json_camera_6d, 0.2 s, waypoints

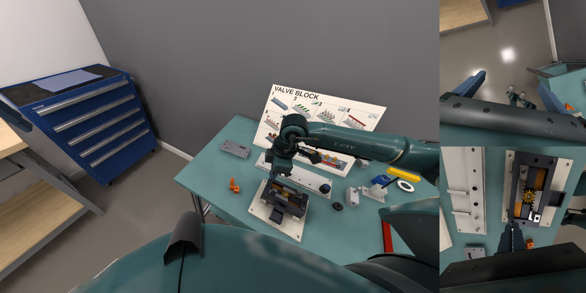R 191 102 526, 0 71 71, -21 69 -69, 4. L -460 -23 284, -13 52 84, 87 -35 35, 110. Base. Head -10 45. Camera 1394, 0 -71 -71
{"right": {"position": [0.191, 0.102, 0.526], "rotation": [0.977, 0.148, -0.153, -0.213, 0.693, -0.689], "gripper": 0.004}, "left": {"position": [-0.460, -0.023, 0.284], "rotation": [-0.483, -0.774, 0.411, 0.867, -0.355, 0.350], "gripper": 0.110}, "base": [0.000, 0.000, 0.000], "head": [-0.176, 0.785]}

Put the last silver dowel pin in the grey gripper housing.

{"right": {"position": [0.192, 0.104, 0.528], "rotation": [0.977, 0.148, -0.153, -0.213, 0.692, -0.689], "gripper": 0.000}, "left": {"position": [-0.459, -0.023, 0.284], "rotation": [-0.483, -0.774, 0.411, 0.867, -0.355, 0.350], "gripper": 0.110}, "base": [0.000, 0.000, 0.000], "head": [-0.175, 0.785]}
